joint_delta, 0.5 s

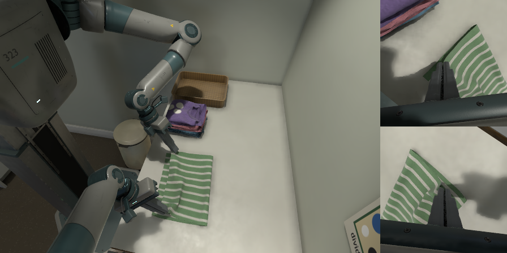R joints 73 42 -121 133 -160 69 -5, 470 -160 36, 45 15 -88, -78 -42 -47, 2. L joints 70 28 -118 134 21 -86 2, 449 87 46, 48 -9 -87, 77 -43 47, 2. Torso joints 779. Base. Camera 623 -424 772, -14 66 -74, 98 19 -1

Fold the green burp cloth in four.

R469501493507469511507501 L457487477507439461521498 B500500500
